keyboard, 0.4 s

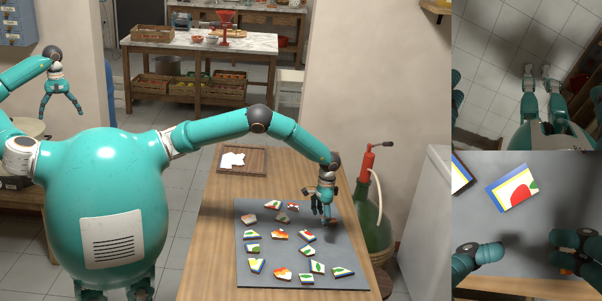R 381 913 1255, 1 100 0, -13 0 99, 39, tips 0 -29 130, 12 28 131, -12 27 131. L -628 679 1578, 0 100 0, 95 0 32, 126, tips 0 75 145, 12 -74 147, -12 -74 147. Base. Camera 993, 2 46 89, 100 -4 0

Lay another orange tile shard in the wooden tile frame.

R> a17 r9 w39 e7
